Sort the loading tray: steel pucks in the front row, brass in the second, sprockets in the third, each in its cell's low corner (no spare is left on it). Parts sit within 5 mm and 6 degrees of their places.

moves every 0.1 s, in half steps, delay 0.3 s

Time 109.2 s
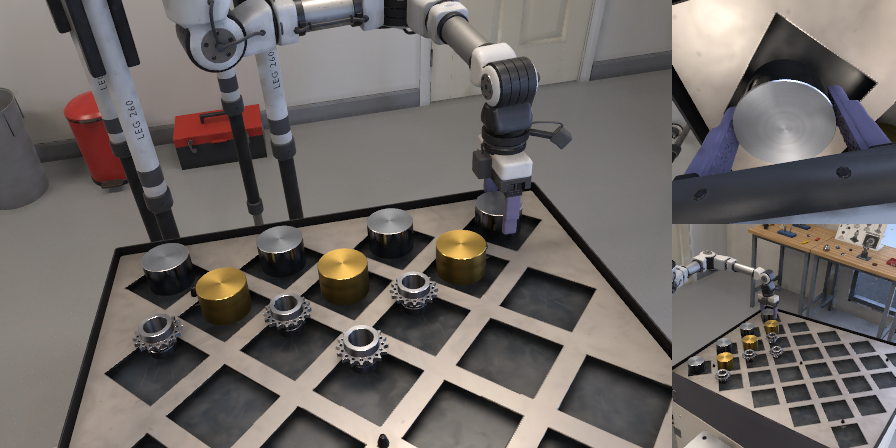C541 R554667439501599488515488402075e521608531

R498500502
R498500500
hold
R498502498
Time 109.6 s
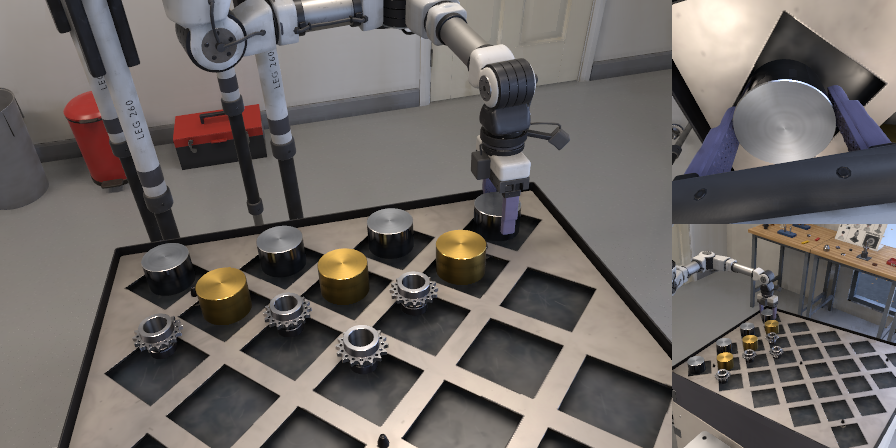C541 R554669440501599488515488402075e521609532

R498502498500500500500
hold
hold
hold
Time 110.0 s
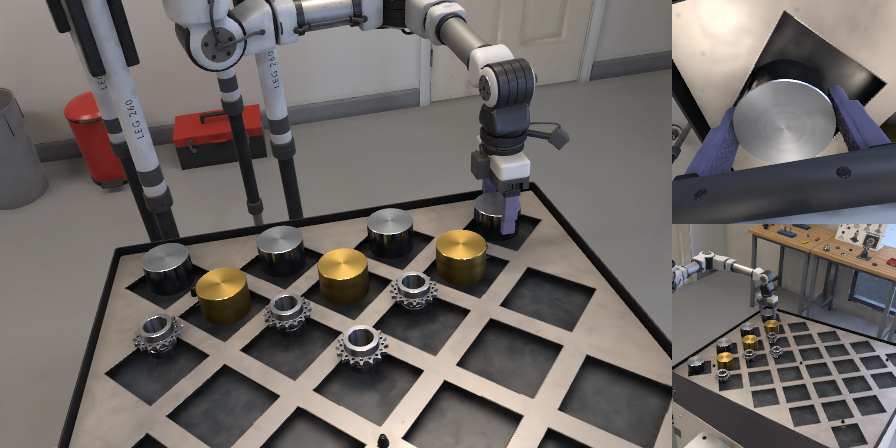C541 R554669440501599488515488402075e520609532

R500508498500500500515
R498506500
R498504500
hold
